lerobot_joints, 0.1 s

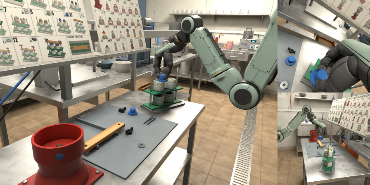R joints 30 9 131 -6 -103 8, 488 -242 222, 0 1 -100, 75 -66 0, 22, tips 20 34 149, 31 75 150, 8 75 150, -14 51 68. Torso joints 680. Base. Camera 424 715 442, 17 -93 -31, -98 -19 4
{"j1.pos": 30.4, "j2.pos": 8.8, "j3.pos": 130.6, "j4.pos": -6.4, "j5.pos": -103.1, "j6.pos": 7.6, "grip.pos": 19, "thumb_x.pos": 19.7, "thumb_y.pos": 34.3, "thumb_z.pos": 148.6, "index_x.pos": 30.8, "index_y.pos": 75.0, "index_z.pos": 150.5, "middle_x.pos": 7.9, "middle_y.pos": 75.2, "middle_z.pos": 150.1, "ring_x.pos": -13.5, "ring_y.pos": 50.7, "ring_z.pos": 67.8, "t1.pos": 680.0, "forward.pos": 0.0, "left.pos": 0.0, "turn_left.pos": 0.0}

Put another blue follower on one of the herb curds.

{"j1.pos": 36.4, "j2.pos": 12.3, "j3.pos": 126.3, "j4.pos": -3.2, "j5.pos": -101.5, "j6.pos": 3.8, "grip.pos": 6, "thumb_x.pos": 20.7, "thumb_y.pos": 44.2, "thumb_z.pos": 146.4, "index_x.pos": 30.0, "index_y.pos": 70.1, "index_z.pos": 148.8, "middle_x.pos": 7.8, "middle_y.pos": 70.8, "middle_z.pos": 148.6, "ring_x.pos": -13.5, "ring_y.pos": 50.8, "ring_z.pos": 67.7, "t1.pos": 680.0, "forward.pos": 0.0, "left.pos": 0.0, "turn_left.pos": 0.0}
